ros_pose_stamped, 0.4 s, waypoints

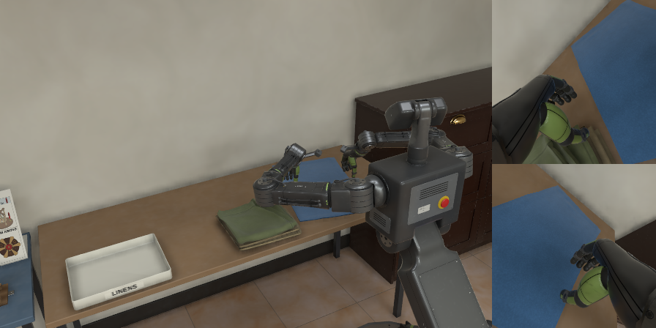R 506 -91 148, 0 0 -100, 100 -9 0, 51, tips 15 14 125, 21 80 125, 4 80 125, -12 80 122, -27 82 109. L 556 178 154, 3 -1 -100, -98 21 -3, 60, tips 15 -9 124, 21 -84 125, 4 -84 126, -12 -85 122, -27 -87 109. Base. Camera -1016 1055 1166, 82 -34 -45, -42 -91 -6
right_pose: {position: {x: 0.5060, y: -0.0908, z: 0.1483}, orientation: {x: -0.737, y: -0.676, z: 0.001, w: 0.001}}
right_gripper: {position: 0.0509}
right_thumb: {thumb_x: 0.0148, thumb_y: 0.0137, thumb_z: 0.1249}
right_index: {index_x: 0.0207, index_y: 0.0795, index_z: 0.1253}
right_middle: {middle_x: 0.0042, middle_y: 0.0796, middle_z: 0.1253}
right_ring: {ring_x: -0.0124, ring_y: 0.0799, ring_z: 0.1217}
right_little: {little_x: -0.0275, little_y: 0.0819, little_z: 0.1090}
left_pose: {position: {x: 0.5564, y: 0.1777, z: 0.1538}, orientation: {x: -0.629, y: 0.777, z: -0.012, w: 0.009}}
left_gripper: {position: 0.0596}
left_thumb: {thumb_x: 0.0151, thumb_y: -0.0094, thumb_z: 0.1241}
left_index: {index_x: 0.0208, index_y: -0.0840, index_z: 0.1252}
left_middle: {middle_x: 0.0044, middle_y: -0.0838, middle_z: 0.1257}
left_ring: {ring_x: -0.0124, ring_y: -0.0851, ring_z: 0.1218}
left_little: {little_x: -0.0273, little_y: -0.0867, little_z: 0.1091}
base: {forward: 0.0000, left: 0.0000, turn_left: 0.000}

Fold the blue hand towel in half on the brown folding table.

right_pose: {position: {x: 0.4710, y: -0.1031, z: 0.1425}, orientation: {x: -0.737, y: -0.676, z: 0.006, w: 0.004}}
right_gripper: {position: 0.0597}
right_thumb: {thumb_x: 0.0148, thumb_y: 0.0097, thumb_z: 0.1239}
right_index: {index_x: 0.0207, index_y: 0.0845, index_z: 0.1253}
right_middle: {middle_x: 0.0042, middle_y: 0.0846, middle_z: 0.1253}
right_ring: {ring_x: -0.0124, ring_y: 0.0849, ring_z: 0.1217}
right_little: {little_x: -0.0275, little_y: 0.0869, little_z: 0.1090}
left_pose: {position: {x: 0.5298, y: 0.1750, z: 0.1466}, orientation: {x: -0.613, y: 0.790, z: -0.006, w: 0.006}}
left_gripper: {position: 0.0600}
left_thumb: {thumb_x: 0.0153, thumb_y: -0.0097, thumb_z: 0.1240}
left_index: {index_x: 0.0208, index_y: -0.0849, index_z: 0.1252}
left_middle: {middle_x: 0.0044, middle_y: -0.0840, middle_z: 0.1258}
left_ring: {ring_x: -0.0124, ring_y: -0.0852, ring_z: 0.1218}
base: {forward: 0.0001, left: 0.0000, turn_left: 0.000}
